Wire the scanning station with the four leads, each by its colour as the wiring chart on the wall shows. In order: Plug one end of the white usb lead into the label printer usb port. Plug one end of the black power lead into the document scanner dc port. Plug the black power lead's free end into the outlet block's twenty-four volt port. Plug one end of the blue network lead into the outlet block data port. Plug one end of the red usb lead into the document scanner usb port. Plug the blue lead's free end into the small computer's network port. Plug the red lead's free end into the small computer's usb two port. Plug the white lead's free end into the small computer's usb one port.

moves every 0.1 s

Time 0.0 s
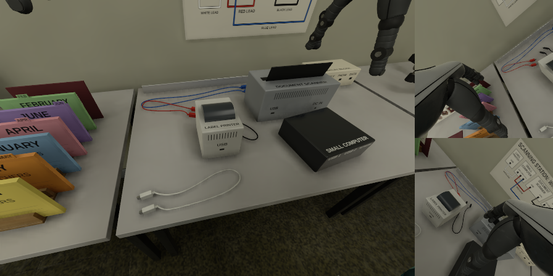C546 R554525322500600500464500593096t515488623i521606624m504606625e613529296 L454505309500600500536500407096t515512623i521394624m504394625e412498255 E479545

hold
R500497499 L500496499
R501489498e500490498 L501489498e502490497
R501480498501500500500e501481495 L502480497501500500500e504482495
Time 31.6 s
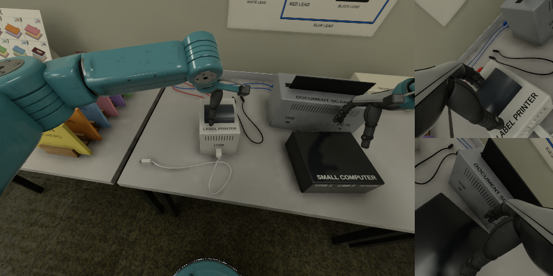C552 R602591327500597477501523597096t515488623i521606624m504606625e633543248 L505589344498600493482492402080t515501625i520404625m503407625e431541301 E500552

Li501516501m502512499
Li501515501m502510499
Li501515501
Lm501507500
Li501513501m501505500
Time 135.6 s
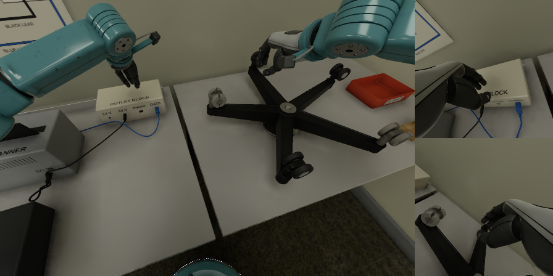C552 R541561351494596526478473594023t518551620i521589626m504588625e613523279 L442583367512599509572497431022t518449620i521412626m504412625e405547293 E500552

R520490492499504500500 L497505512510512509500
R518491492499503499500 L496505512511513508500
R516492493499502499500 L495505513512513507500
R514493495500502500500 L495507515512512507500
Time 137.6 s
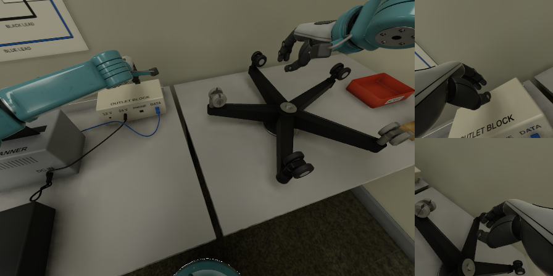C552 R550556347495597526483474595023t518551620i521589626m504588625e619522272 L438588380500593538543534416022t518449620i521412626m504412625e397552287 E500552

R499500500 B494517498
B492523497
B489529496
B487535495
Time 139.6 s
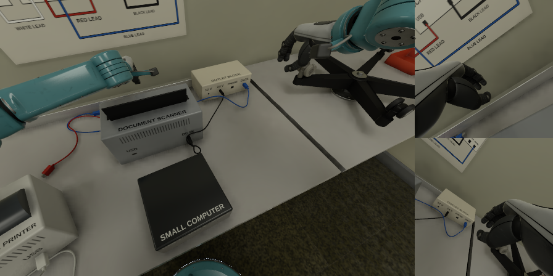C552 R551556347495596526483474595023t518551620i521589626m504588625e619522272 L438588380500593538543534416022t518449620i521412626m504412625e398552287 E500552

B478561492
B479558492
B480555493
B482551494
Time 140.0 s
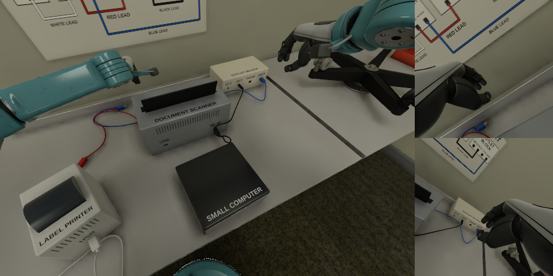C552 R551556347495596526483474595023t518551620i521589626m504588625e619522272 L438588380500593538543534416022t518449620i521412626m504412625e398552287 E500552

B483547494
B485542494
B487537495
B488532496
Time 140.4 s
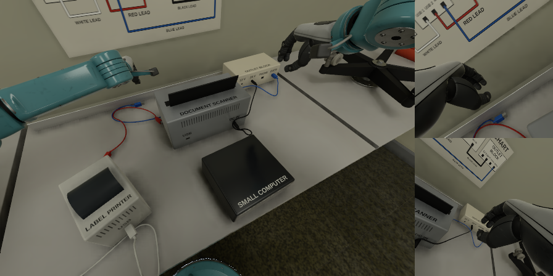C552 R551556347495596526483474595023t518551620i521589626m504588625e619522272 L438588380500593538543534416022t518449620i521412626m504412625e398552287 E500552

B490527497
B492521497
B495515498
B497509499
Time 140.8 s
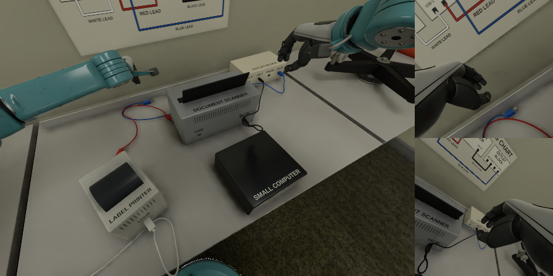C552 R551556347495596526483474595023t518551620i521589626m504588625e619522272 L438588380500593538543534416022t518449620i521412626m504412625e398552287 E500552

B499504499
hold
hold
hold
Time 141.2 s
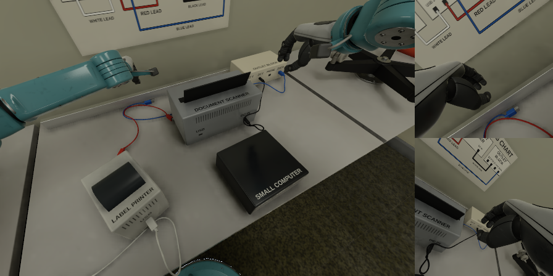C552 R550556347495596526483474595023t518551620i521589626m504588625e619522272 L438588380500593538543534416022t518449620i521412626m504412625e398552287 E500552

hold
L502503498497507500500
L504506497493513500500
L504506497492516500500
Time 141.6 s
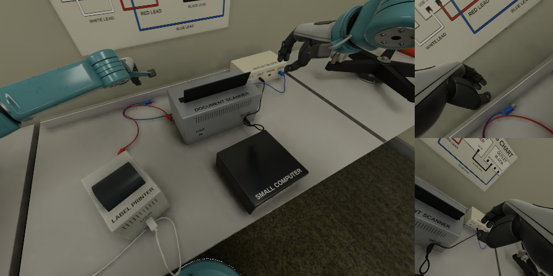C552 R550556347495596526483474595023t518551620i521589626m504588625e619522272 L439589379503594533535530411022t518449620i521412626m504412625e396552286 E500552

L504505498492516500500
L504504499492516500500
L503503499492516501500
L503504499492516501500
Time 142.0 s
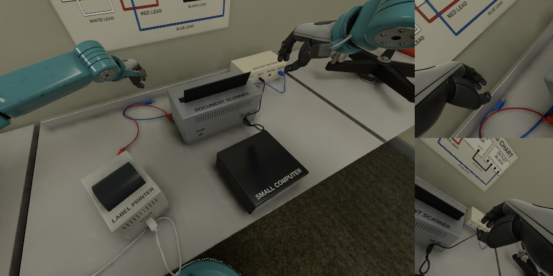C552 R550556347495596526483474595023t518551620i521589626m504588625e619522272 L441591378508597522515520403022t518449620i521412626m504412625e395549286 E500552

L503505498492516502500
L504504499492516503500
L504504499492516503500
L504504499493516503500
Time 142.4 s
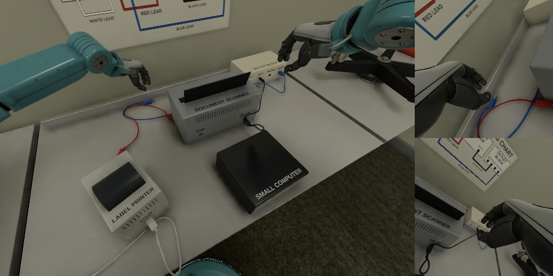C552 R550556347495596526483474595023t518551620i521589626m504588625e619522272 L442593377508599506488507401022t518449620i521412626m504412625e397548287 E500552

L503504499493516503500
L503505499493516504500e512495509
L504505499493516505500
L504505499494516505500
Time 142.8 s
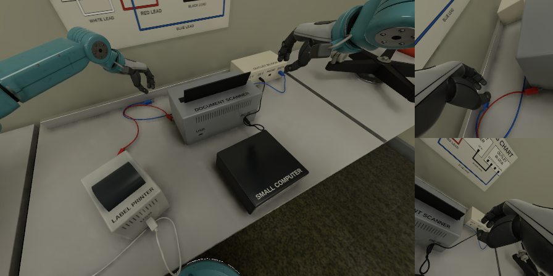C552 R550556347495597526483474595023t518551620i521589626m504588625e619522272 L443595376502600495465496406022t518449620i521412626m504412625e402546291 E500552

L505506498494516506500
L505507498494516506500
L505509498495515506500
L504514497497510504500
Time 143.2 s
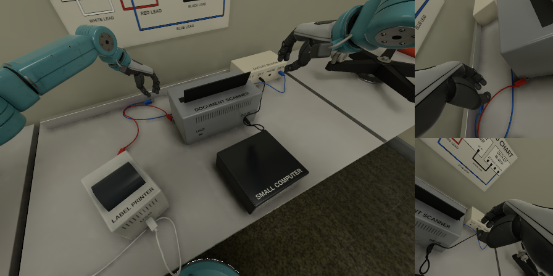C552 R550556347495596526483474595023t518551620i521589626m504588625e619522272 L445598375492599487446485417022t518449620i521412626m504412625e410546295 E500552

L504518497499505502500
L502513498
hold
hold
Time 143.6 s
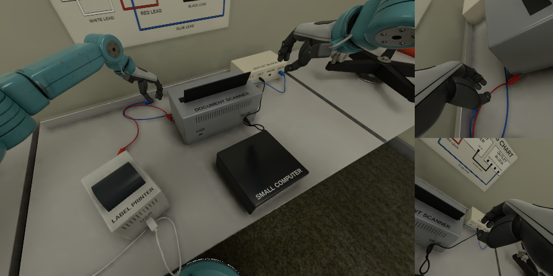C552 R550556347495596526483474595023t518551620i521589626m504588625e619522272 L446603374490599486442483420022t518449620i521412626m504412625e411549295 E500552

hold
L499508499501500499500
L499518499503500497500
L499524499505500496500
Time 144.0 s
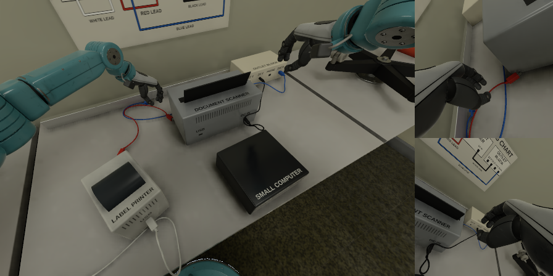C552 R550556347495596526483474595023t518551620i521589626m504588625e619522272 L446608374492599489442487420022t518449620i521412626m504412625e410551294 E500552

L499524499506500496500
L500521499504500497500
L500518499
L501515499e502504499
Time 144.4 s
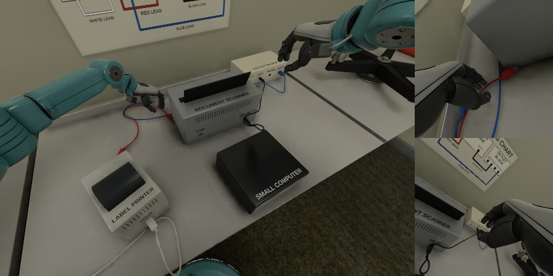C552 R550556347495596526483474595023t518551620i521589626m504588625e619522272 L446617373496600494442492419022t518449620i521412626m504412625e408557292 E500552

L500511500
L498505502
L497502503
L494502506
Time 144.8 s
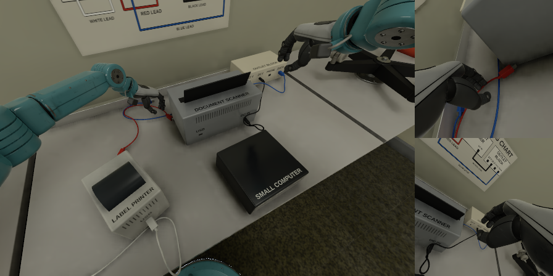C552 R550556347495596526483474595023t518551620i521589626m504588625e619522272 L446618374496600494441493419022t518449620i521412626m504412625e409557292 E500552

L491502508
L490502508
L490502508
L491502506
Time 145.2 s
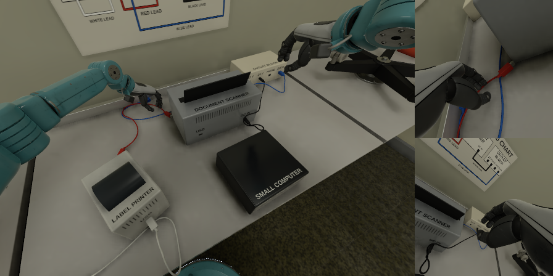C552 R550556347495596526483474595023t518551620i521589626m504588625e619522272 L442618378496600494441493419022t518449620i521412626m504412625e412557294 E500552

L494501504
L497494502
L500486499500500500500
L506480496503501496500
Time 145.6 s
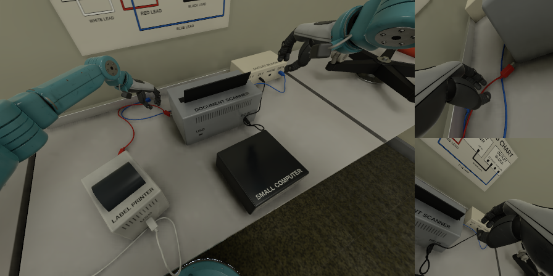C552 R550556347495597526483474595023t518551620i521589626m504588625e619522272 L442615378497600495441494419022t518449620i521412626m504412625e412556294 E500552

L510481492506502491500
L510487491508503487500
L509491491509503485500
L510495491509504484500
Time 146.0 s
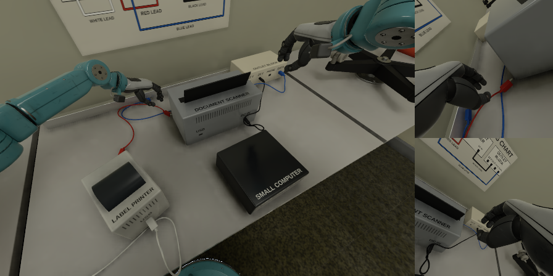C552 R550556347495596526483474595023t518551620i521589626m504588625e619522272 L447609375515599507439515423022t518449620i521412626m504412625e401559288 E500552

L511496491508504484500
L512496490507503486500e488513486
L513497490506502489500
L509498493503501494500
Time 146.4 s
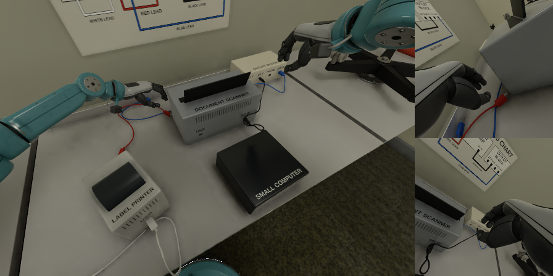C552 R550556347495596526483474595023t518551620i521589626m504588625e619522272 L453607371533593515440533427022t518449620i521412626m504412625e396564282 E500552

hold
hold
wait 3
L501501500
hold
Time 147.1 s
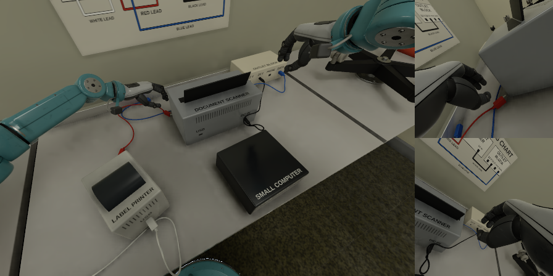C552 R550556347495596526483474595023t518551620i521589626m504588625e619522272 L453607371534593515440534427022t518449620i521412626m504412625e396565281 E500552

L501501500
hold
hold
hold
L503511500500496500500
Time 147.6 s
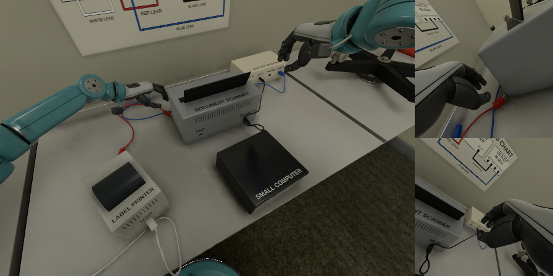C552 R550556347495596526483474595023t518551620i521589626m504588625e619522272 L453608371534593516441534427022t518449620i521412626m504412625e396565281 E500552

L505522501500493500500
L505526500500492499500
L504524500501494499500
L503520500501496500500
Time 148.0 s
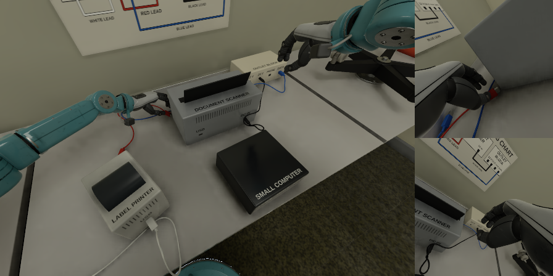C552 R550556347495596526483474595023t518551620i521589626m504588625e619522272 L455618371533593519448535422022t518449620i521412626m504412625e397569280 E500552

L501515500
L500507500
L500503500
hold
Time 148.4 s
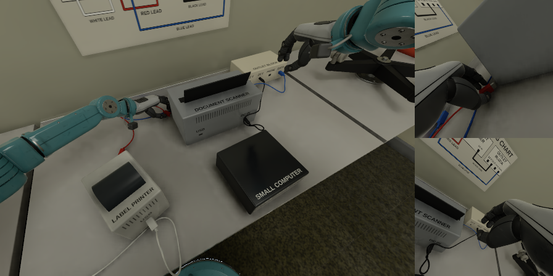C552 R550556347495596526483474595023t518551620i521589626m504588625e619522272 L455621371532593520449535421022t518449620i521412626m504412625e398571280 E500552

L500500500
Lt501497498i500507500m500508500
Lt502493496i500514500m500510501
Li502512501m499511501
Li502516498m500515496
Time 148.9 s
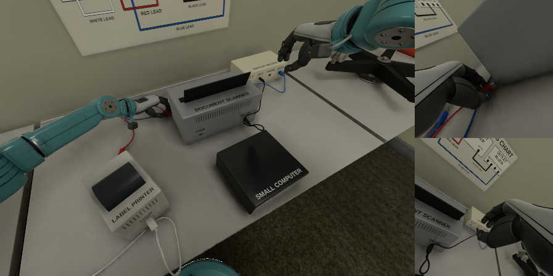C552 R550556347495596526483474595023t518551620i521589626m504588625e619522272 L455621371532593520449534421008t519445617i522422626m504421626e398571280 E500552

Lt500496498i502516498m500515496
Lt500494496i501516497m501515495
Lt499489493i501516497m501514495
Lt498484490i500515496m500514494
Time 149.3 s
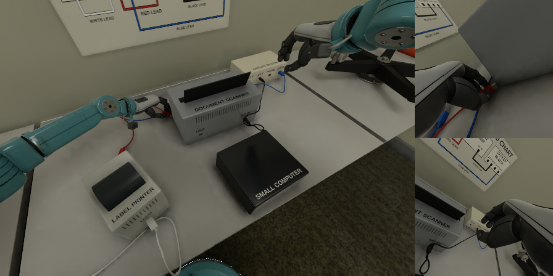C552 R550556347495596526483474595023t518551620i521589626m504588625e619522272 L455621371532593520449535421005t520448619i524427626m504429624e398571280 E500552

Lt498480487m500514494
Lt497477485
hold
hold
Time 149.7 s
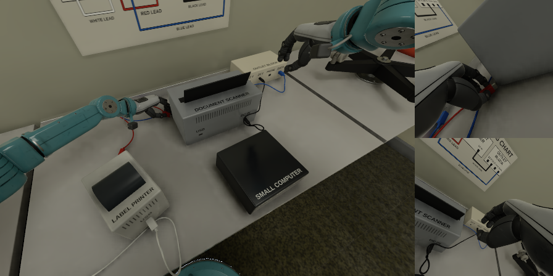C552 R550556347495596526483474595023t518551620i521589626m504588625e619522272 L455621371532593520449535421004t519447618i526427625m503429624e398571280 E500552

L497493499
L494486497499500501500
L489481494497495502500e483479498
L486482490495490504500
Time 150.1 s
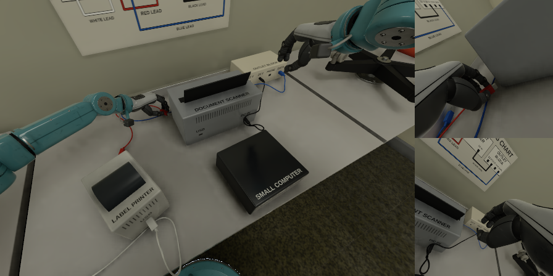C552 R550556347495597526483474595023t518551620i521589626m504588625e619522272 L453617370530593519450532419004t519447618i526427625m503428624e394567279 E500552

L485486490492487505500
L486489491491485505500
L488491492490484505500
L489491493490483505500
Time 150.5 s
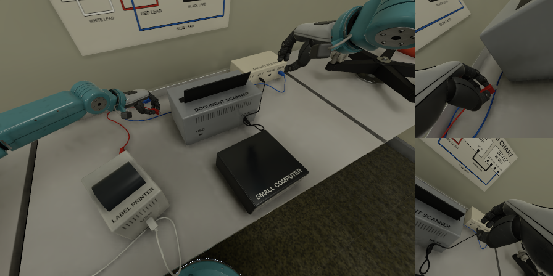C552 R550556347495596526483474595023t518551620i521589626m504588625e619522272 L447612366521597513464520409004t519447618i526427625m503428624e389560277 E500552

L490491494490483504500
L491491494490483503500
L492492493489484503500
L492492493489484503500
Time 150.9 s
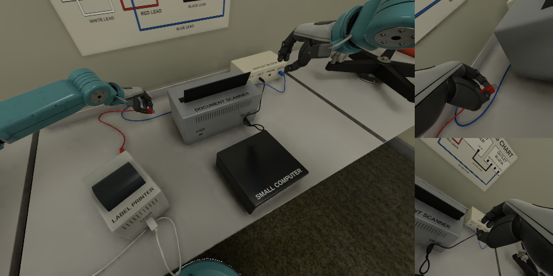C552 R550556347495596526483474595023t518551620i521589626m504588625e619522272 L442608362513599501490503401004t519447618i526427625m503428624e389557279 E500552

L493491494489484502500
L494492494489484501500
L494491495489484500500
L494492494489484500500
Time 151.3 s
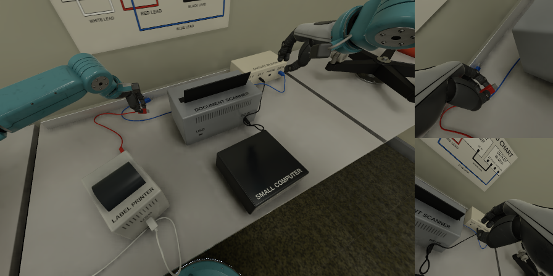C552 R550556347495596526483474595023t518551620i521589626m504588625e619522272 L439605359513598488514487402004t519447618i526427625m503428624e392554282 E500552

L494491494489484499500
L494492495489484498500e506491507
L495491495490484498500
L495491495490484497500
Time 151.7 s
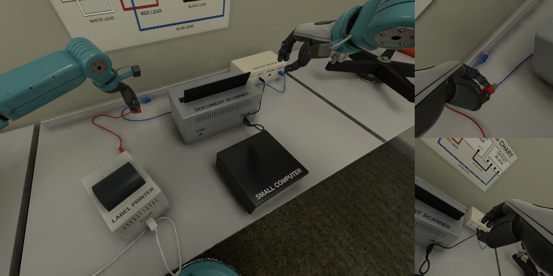C552 R550556347495596526483474595023t518551620i521589626m504588625e619522272 L437601356520595477536471411004t519447618i526427625m503428624e394551285 E500552

L495491495490484496500
L495491495490485496500
L496490495490485495500
L496490494490484495500
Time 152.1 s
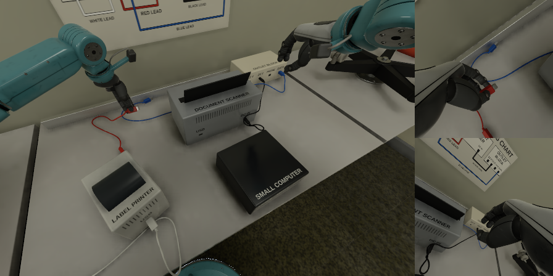C552 R550556347495596526483474595023t518551620i521589626m504588625e619522272 L435597354532590469553456427004t518447618i526427625m503428624e396549287 E500552

L497491494491484494500
L497491495492484493500
L497491495492484493500
L498490495492484493500
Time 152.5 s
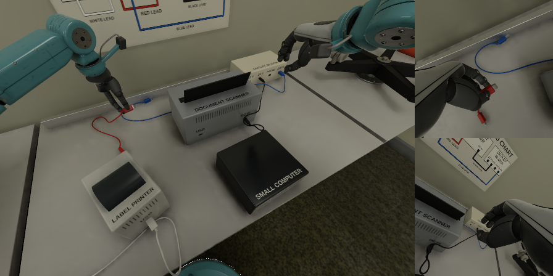C552 R550556347495596526483474595023t518551620i521589626m504588625e619522272 L435592351548582468563442448004t518447618i526427625m503428624e397548287 E500552

L499489494493484492500
L499489494494484491500
L500490495494484491500e494497496
L501490496494484491500
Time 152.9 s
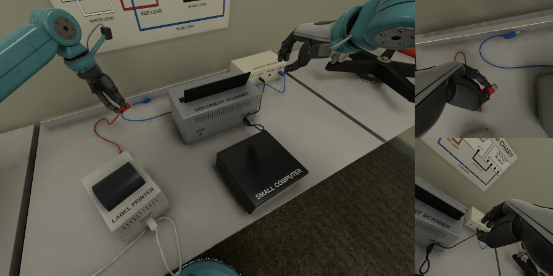C552 R550556347495596526483474595023t518551620i521589626m504588625e619522272 L435588349563573473565432466004t518447618i526427625m503428624e395548286 E500552

L503489496495484491500
L505490496496484490500
L507490498496484489500
L508491499497484489500
